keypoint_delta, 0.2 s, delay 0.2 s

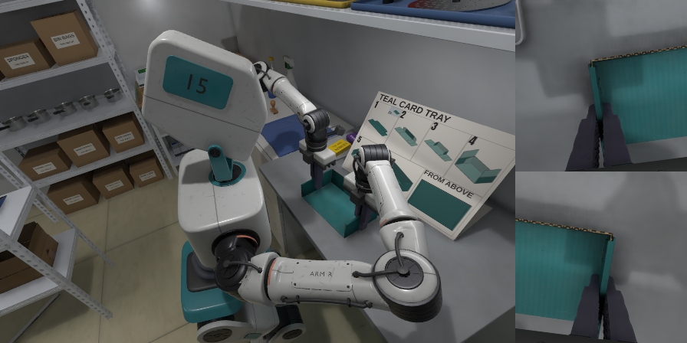R 217 660 479, 0 100 1, 48 0 -88, 6. L 116 648 660, 0 100 0, 48 0 -88, 6. Base. Camera 1538, -10 64 76, 99 15 0

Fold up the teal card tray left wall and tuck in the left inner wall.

R501504499501499497496499505 L499517503496501505501501497 B500500500
